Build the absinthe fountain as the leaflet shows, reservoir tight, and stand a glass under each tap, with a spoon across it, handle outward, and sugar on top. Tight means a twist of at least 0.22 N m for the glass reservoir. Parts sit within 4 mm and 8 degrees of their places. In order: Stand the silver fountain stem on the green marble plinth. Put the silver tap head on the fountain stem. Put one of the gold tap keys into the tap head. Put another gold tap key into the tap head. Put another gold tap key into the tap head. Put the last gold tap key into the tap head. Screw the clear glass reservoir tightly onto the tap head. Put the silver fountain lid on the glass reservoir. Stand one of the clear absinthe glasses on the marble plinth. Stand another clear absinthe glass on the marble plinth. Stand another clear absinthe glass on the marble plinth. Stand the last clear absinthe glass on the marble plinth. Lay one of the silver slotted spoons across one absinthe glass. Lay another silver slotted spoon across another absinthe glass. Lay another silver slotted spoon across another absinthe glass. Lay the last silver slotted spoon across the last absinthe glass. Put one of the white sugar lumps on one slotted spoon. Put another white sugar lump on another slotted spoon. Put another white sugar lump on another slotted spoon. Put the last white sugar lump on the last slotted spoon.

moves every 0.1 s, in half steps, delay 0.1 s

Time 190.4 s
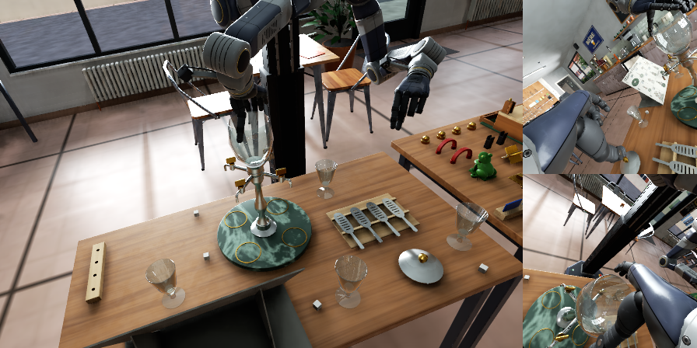C537 R480594423500600500512500599096t515472614i521621614m504622615r487622612l471619591e521527456 L577609435474586457545550574048t515496624i515411625m506457574r490460566l479461559e598611543

R500500498500450500500e521504520
R500500498500436500500
R500500498498430500500e534504536
R500500498498430500500
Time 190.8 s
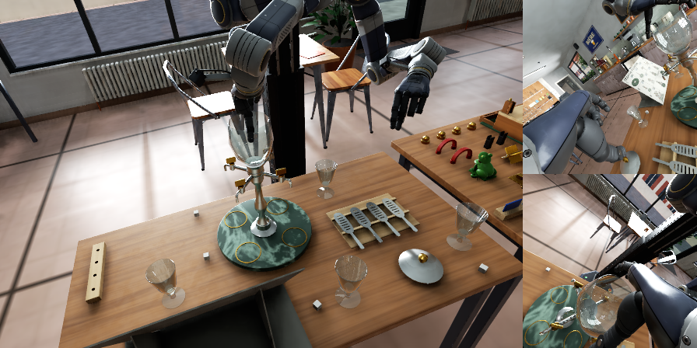C537 R480594422500600500471500596096t515472614i521621614m504622615r487622612l471619591e525528460 L577609435474586457545550574048t515496624i515411625m506457574r490460566l479461559e599611543

R502498498500430500500e534500546
R502498498500430502500
R502498498500430502500e534496554
R502500500500430500500
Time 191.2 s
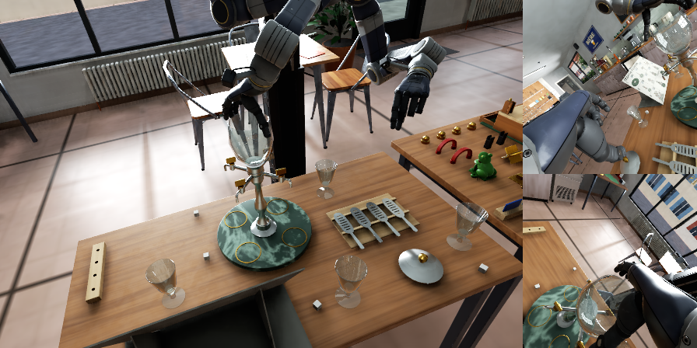C537 R481594421500600500427500568096t515472614i521621614m504622616r487622612l471619591e533528471 L577609435474586457545550574048t515496624i515411625m506457574r490460566l479461559e599612543

R502500500500430500500e527488560
R500500500500430500500e526500562
R502498502500430500500e526514564
R502498502498430500500e526528564
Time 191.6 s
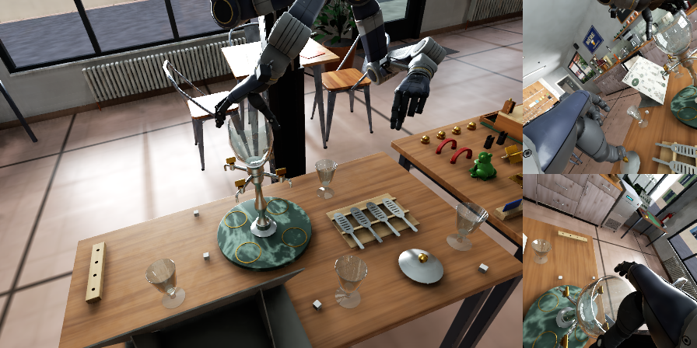C537 R481594421501600500402501521096t515472614i521621614m504622616r487622612l471619591e540526484 L577609435473586457545550574048t515496624i515411625m506457574r490460566l479461559e599612543

R502500502498430500500e523530560
R502500502500428500500e516522554
R502500502500428500500e512520547
R501500504500430500500e508518537
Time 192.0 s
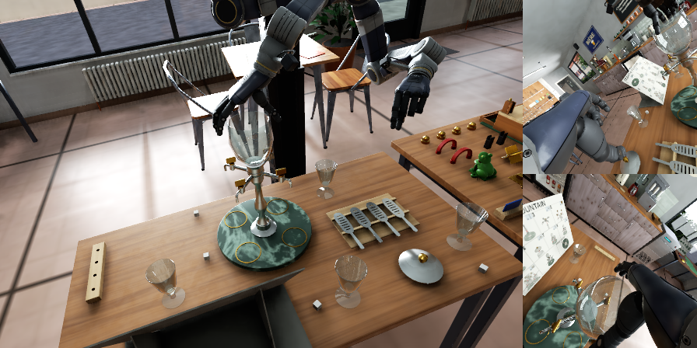C537 R483594421501600500405501467096t515472614i521621614m504622616r487622612l471619591e544531497 L577609435473586457545550574048t515496624i515411625m506457574r490460566l479461559e599611543

R501498504500430502500e506512527
R501500504500430500500e503508516
R501498504500430500500e500494500
R501500506500432500500e499500486
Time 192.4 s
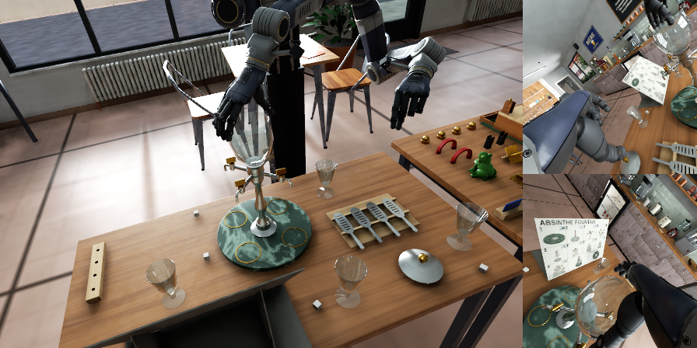C537 R483594421501600500435501424096t515472614i521621614m504622616r487622612l471619591e546533503 L577609435473586457545550574048t515496624i515411625m506457574r490460566l479461559e599611543

R499500504500430500500 Le502496500
R497502505500428500500
R499500504500428498500
R501496504498428498500
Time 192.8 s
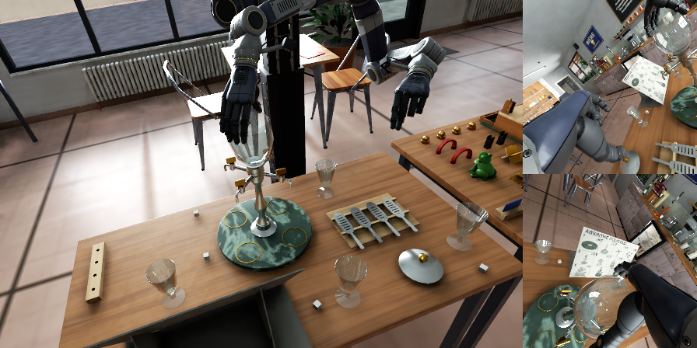C537 R484594422500600501475501403096t515472614i521621614m504622616r487622612l471619591e545532497 L577609435473586457545550574048t515496624i515411625m506457574r490460566l479461559e599611543

R499498504498428500500
R497500507500428500500
R497502507502428500500e461498414
R497502507502428500500e454482418
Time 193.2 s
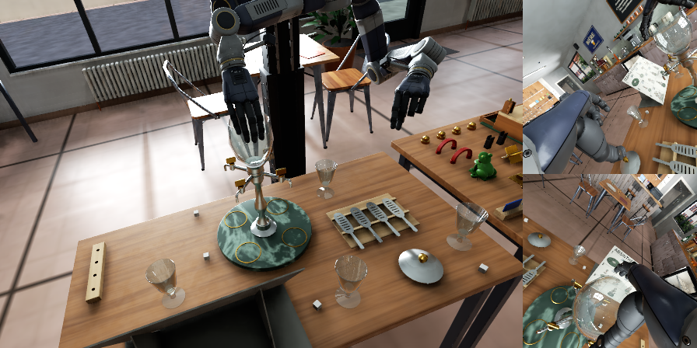C537 R484594423500600500528500404096t515472614i521621614m504622616r487622612l471619591e540533481 L577609435474586457545550574048t515496624i515411625m506457574r490460566l479461559e599611543

R497500507502428498500
R495500507502428498500e453494432
R493502506502430500500e449476443
R495500505500430500500e447452454
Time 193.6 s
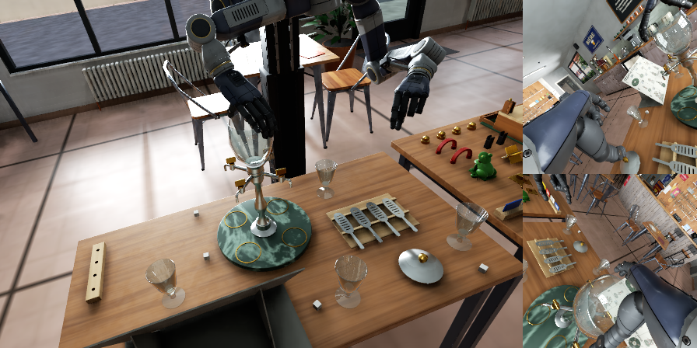C537 R483594423500600500573500432096t515472614i521621614m504622616r487622612l471619591e530531465 L577609435473586457545550574048t515496624i515411625m506457574r490460566l479461559e598611544

R495498505500428498500e447446462
R495498503500428500500e451456470
R494498501500430500500e460472476
R494498501500432500500e469484478
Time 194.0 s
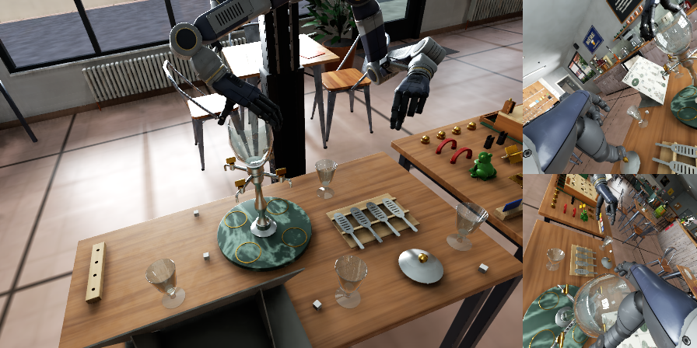C537 R482594424500600500599500486096t515472614i521621614m504622616r487622612l471619591e519521457 L577609435474586457545550574048t515496624i515411625m506457574r490460566l479461559e599611543

R495500503500444500500e474486485
R496500501500458500500
R498498502500478500500
R498498502
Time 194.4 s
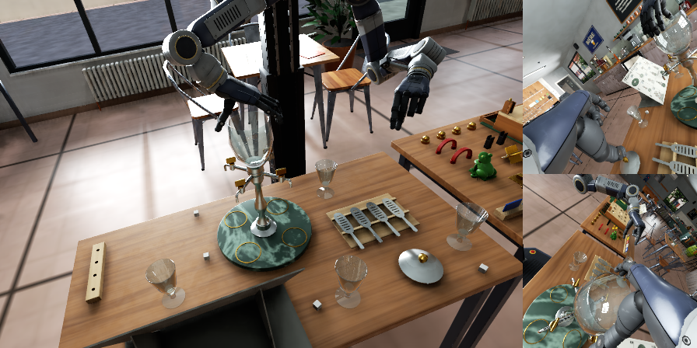C537 R481594424500600500597500524096t515472614i521621614m504622616r487622612l471619591e514518453 L577609435474586457545550574048t515496624i515411625m506457574r490460566l479461559e599611543

R498500502500500500500
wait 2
Rt500503502i500497502m500496502r500497502l500497503
Rt500505504i500495504m500495504r500495504l500495505
Rt500505503m500495503
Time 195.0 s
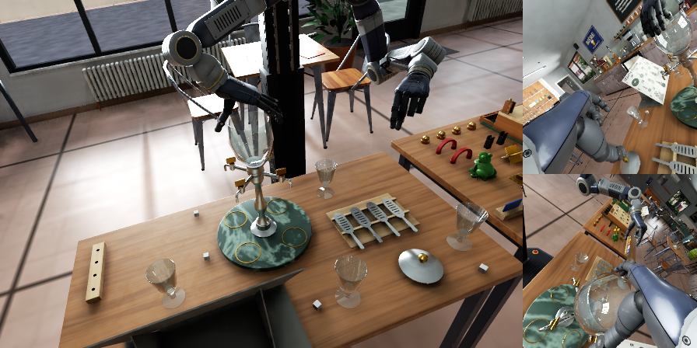C537 R481594424500600500597500525096t515473614i521621615m504621616r487622612l472618591e514518453 L577609435474586457545550574048t515496624i515411625m506457574r490460566l479461559e599611543

Ri500495503m500495503r500495503l500495504
Rt500501500i500494503m500495503r500494503l500495504
Rt500501500i500495503m500496503r500495503l500495504
Rt500502501m500496503r500496503l500495503
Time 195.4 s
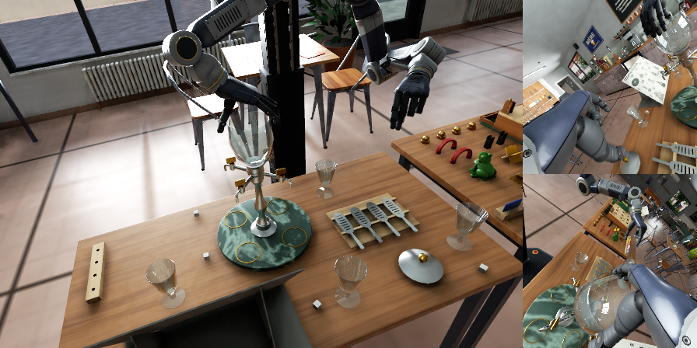C537 R481594424500600500597500525096t515478617i521614619m504615620r488615616l472611597e514518453 L577609435474586457545550574048t515496624i515411625m506457574r490460566l479461559e599611543

Rt500503502i500497502m500495503r500497503l500495504
Rt500504503i500496503m500495503r500495503l500494504
Ri500495503m500495502r500494502l500497502
Rt500505503i500494503m500495501r500493501l500497502
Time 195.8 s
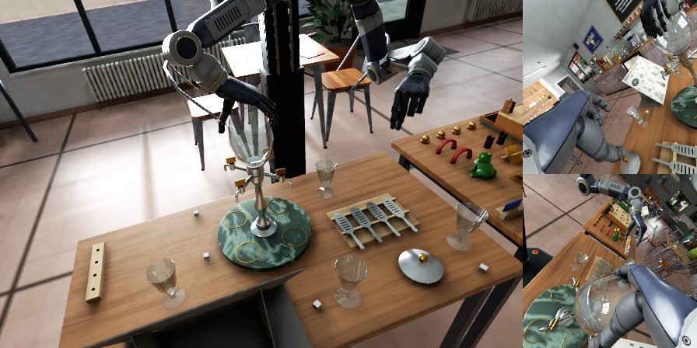C537 R481594424500600500597500525096t515480619i521610621m504610623r488611620l472606601e514518453 L577609435474586457545550574048t515496624i515411625m506457574r490460566l479461559e599611543

Rt500506503i500498500m500495500r500495501l500496502
Rt500506503r500494501l500495502
Rt501502500m500494500r500494500l500497502
Rt501503501m500498501l500503499
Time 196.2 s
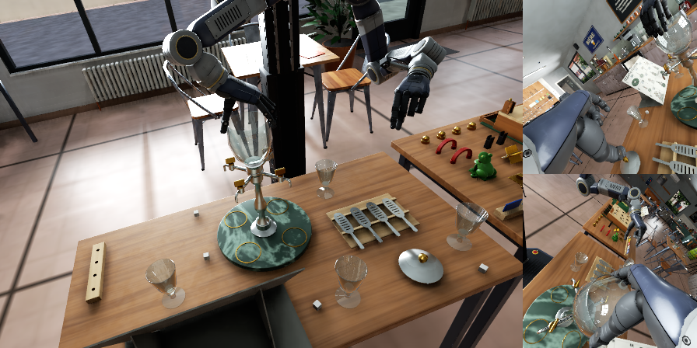C537 R482594424500600500597500525096t514484621i521608623m504604625r488604621l472601604e514518453 L577609435474586457545550574048t515496624i515411625m506457574r490460566l479461559e599611543

Rt501513505i500494503m500497501r500498500l500501500
Rt501516506i500495502m500499501
Rm500497500
Rt500511503m500495500
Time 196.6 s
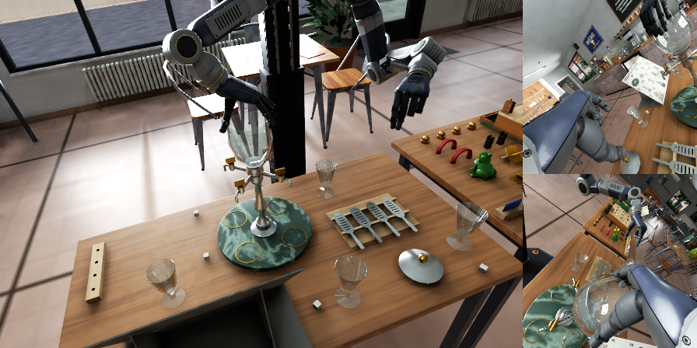C537 R481594424499600500597501525096t515485622i521608623m504605625r488599622l472599605e514518453 L577609435474586457545550574048t515496624i515411625m506457574r490460566l479461559e599611543

Rt500509503i499493503
hold
hold
R498502502500514500500
R498502502500528500500i500496501e498490502
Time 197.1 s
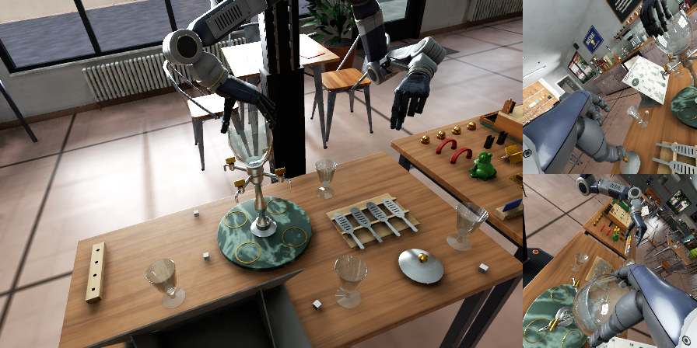C537 R482594424499600500597501525096t515485622i521606624m504604625r488599622l472599605e514518453 L577609435474586457545550574048t515496624i515411625m506457574r490460566l479461559e599611543

R498502500500536498500
R498504500500536498500t503512504m499494501
R500502502500536500500t507513504i499496502m498493501
R500502502500538500500t511514505i498496502m497491502
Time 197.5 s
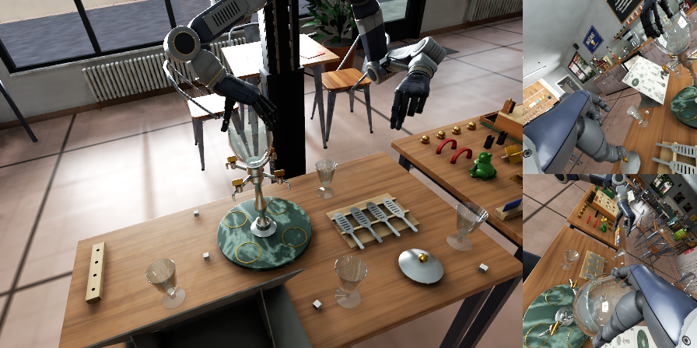C537 R482594424500600500600500503096t509485621i522605624m506605625r488599622l472599605e515516455 L577609435474586457545550574048t515496624i515411625m506457574r490460566l479461559e599611543

R499504504502540498500t513514505i497493503m499492501e504488511
R497504505502538500500t515514504i496489503
R497504507500526500500t518515505i494489503m500496500
Ri492490503r500498500
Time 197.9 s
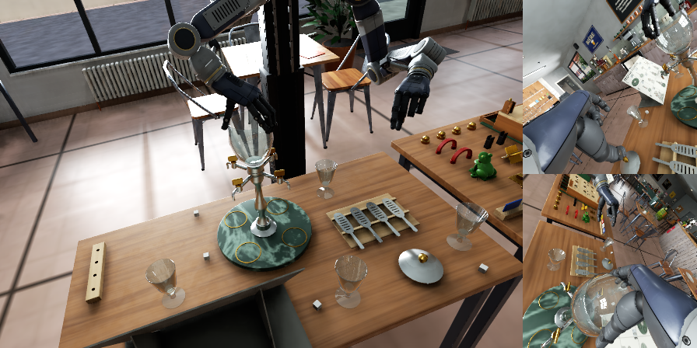C537 R482594423500600500598500482096t504486621i525608623m504602626r488599622l472599605e516514457 L577609435474587457545550574048t515496624i515411625m506457574r490460566l479461559e599612543

Rt520515505m499495500
Rt521516505i491489503m499494500r499497500
Rt521517506i491486504
Rt522519506i491485504
Rt522521506r500499500
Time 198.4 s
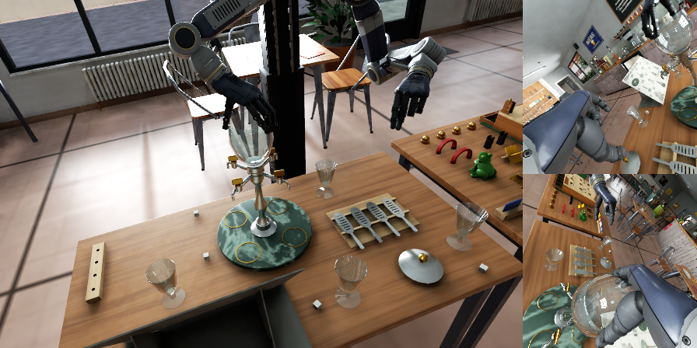C537 R482594424500600500598500479096t505487621i525608623m504602625r487599621l472599605e516514457 L577609435474586457545550574048t515496624i515411625m506457574r490460566l479461559e599611543

R497504503500504500500i491487503
R497504503500496500500t523523506i491486503
R497504503502492500500t522524506m499494501
R499504504502490500500t520523505i493485504
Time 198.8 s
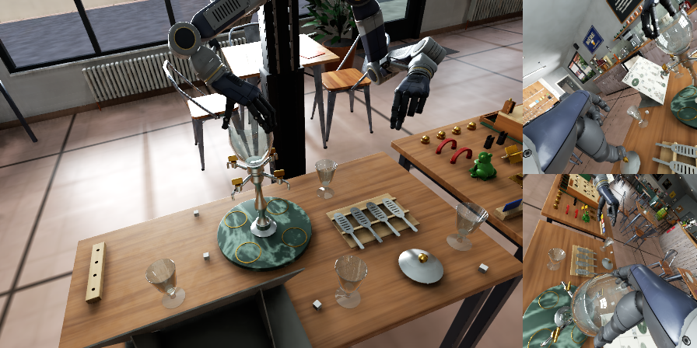C537 R482594423500600500599500484096t509487622i522608623m503602625r487598621l472599605e516514457 L577609435474586457545550574048t515496624i515411625m506457574r490460566l479461559e599612543

R499504504500490500500t518523505i493484504m501493501
R497504507500488498500t516525504r501500500
R497506507502488500500t512525504i495483504e492502491
R497506507502488500500t507525504
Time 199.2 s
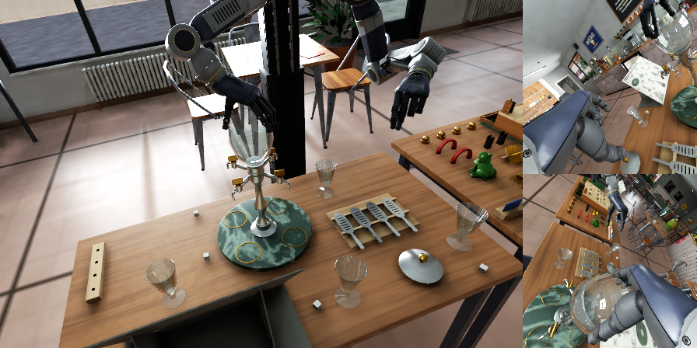C537 R482594423500600500600500497096t519487623i518609623m501601625r487598621l472599605e515516455 L577609435474586457545550574048t515496624i515411625m506457574r490460566l479461559e599611543

Rt503523504i498483504m503494500
Rt498522504i499483505
Rt497522504i500483505m504493500
R499504506502500500500t496522504m504493501
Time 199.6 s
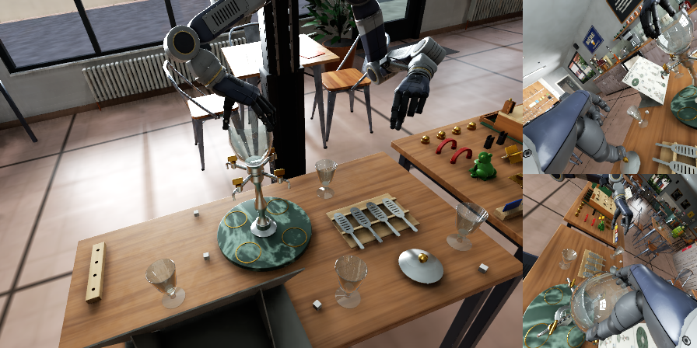C537 R482594423499600500600501503096t522489623i517608623m500601625r488598621l472599605e514515455 L577609435474586457545550574048t515496624i515411625m506457574r490460566l479461559e599611543

Rt497522504i500483505
Rt496522504i500481505m504494501
R497506505500500500500
hold
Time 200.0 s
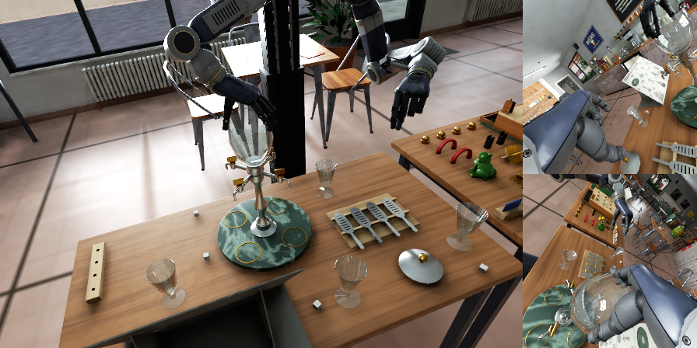C537 R482594423500600500600500503096t518488623i518609623m501601625r488598621l472599605e514515455 L577609435474586457545550574048t515496624i515411625m506457574r490460566l479461559e599611543

Rt498523504i499484504
hold
R499506504502498500500t497522504i499483504m503493500
R499506504502494500500
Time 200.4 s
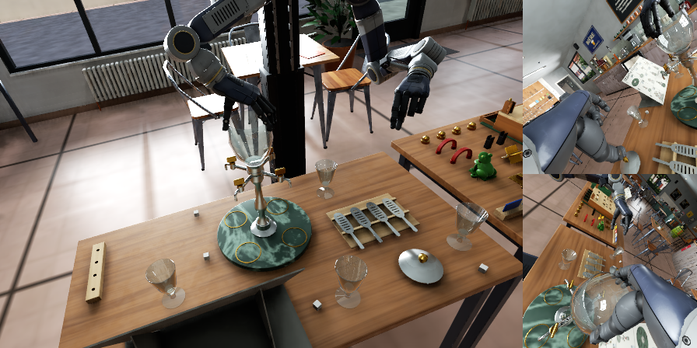C537 R482594423500600500600500502096t515488623i519607623m502602625r488598621l472599605e514515455 L577609435474586457545550574048t515496624i515411625m506457574r490460566l479461559e599611543

R497506505500490500500
R497504503500488500500
R498504502502490500500
hold
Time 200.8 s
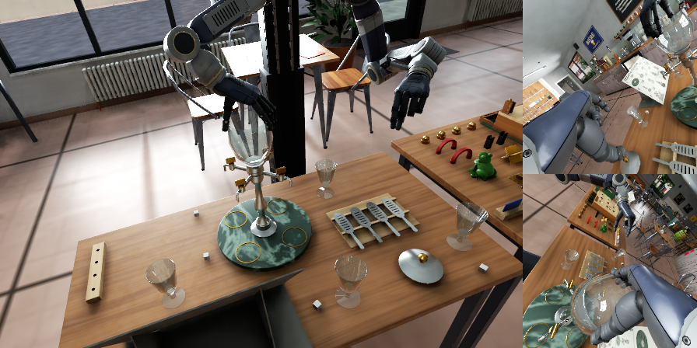C537 R482594423500600500600500508096t514488623i519606623m502602625r488598621l472599605e514516454 L577609435474586457545550574048t515496624i515411625m506457574r490460566l479461559e599611543

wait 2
Rt499511503i500492503m502496501
Rt501500500i500499500m500499500
Rt500499500i500501499m500502500r500502500l500501499
Rt500499500i500501499m500503500r500503500l500502499
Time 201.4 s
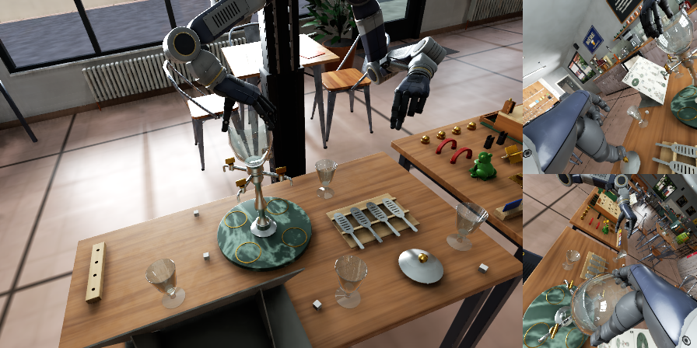C537 R482594423500600500600500509096t513486622i520608623m502602625r488598621l472599605e514516454 L577609435474586457545550574048t515496624i515411625m506457574r490460566l479461559e599611543

R497504505t500498500i500503498m500504500r500505500l500504498
Rt501495498i500508495m501510497r500512498l499512492
Rt502487493i501513491m501513493r500516494l500516489
Rt503488492i501513491m502513492r500513494
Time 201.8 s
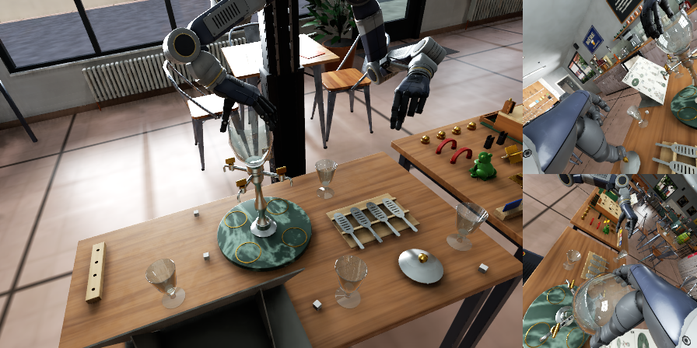C537 R482594424500600501600500510096t513483621i520611621m502607625r488604621l472603603e514517454 L577609435474586457545550574048t515496624i515411625m506457574r490460566l479461559e599611543

Rt503494495i501507495r500509495
Ri501500500r500506496l499504496
Rt498501500i501497503
Rt498501500l499502498
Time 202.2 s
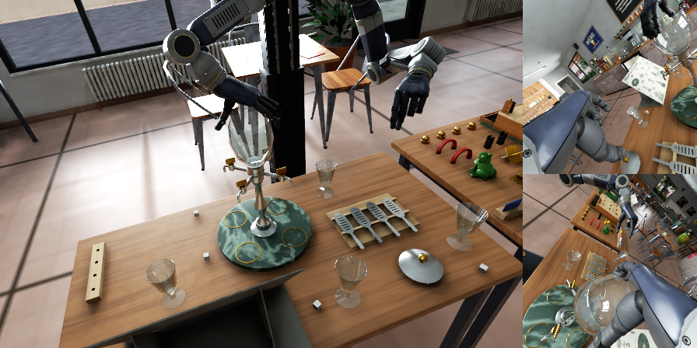C537 R482594424500600501600500510096t517472615i521622613m504620617r488619615l472615594e514517454 L577609435474586457545550574048t515496624i515411625m506457574r490460566l479461559e599611543

hold
Rt500501500
hold
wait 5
R498488502 L500502500500498502500t500494500i500505500
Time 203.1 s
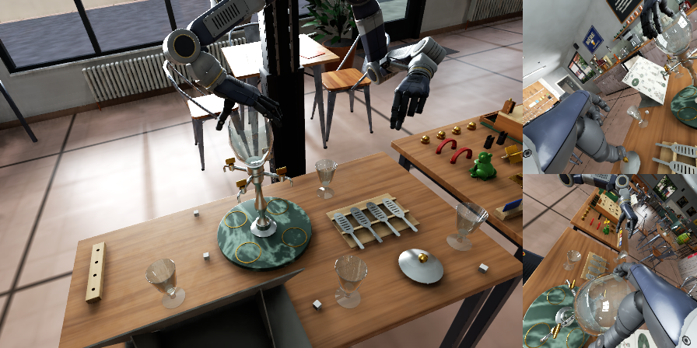C537 R482594424500600501599500510096t515474615i521620616m504620617r488621613l472615594e514517454 L577609435474586457545550574048t515496624i515411625m506457574r490460566l479461559e599611543

R498476502 L502504498501494504500
R498458502 L504506491501488506500i500505500
R494442501500502500500 L505508487502484508500t500495500i500505500
R485440499502508500500 L505510487502482510500t500495500i500505500
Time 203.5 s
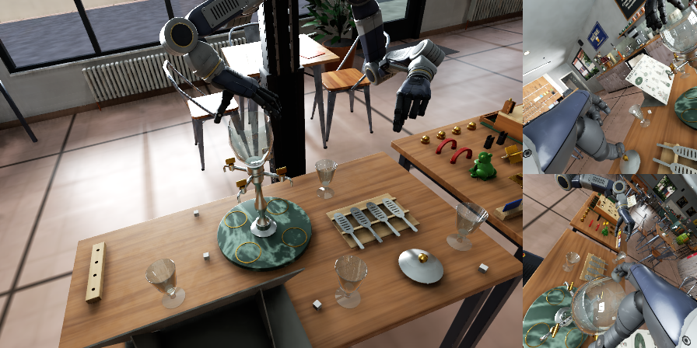C537 R481588424500600501600500510096t515474615i521620616m504620617r488621613l472615594e514514455 L578610433473586457539551577040t515491624i515416625m506457574r490460566l479461559e597612544

R477448497504514499500e489496494 L505510485503480512500
R465464491508520498500e476496483 L505510485503478512500t500491500i500509500m500500499r500500499l500500499
R456478487510524498500 L504510483502478510500t500499500i500501500m501500500r500499500l500499500
R448486487509530496500 L503510483502480510500t501491499i501510499m500500499r500500499l500500499
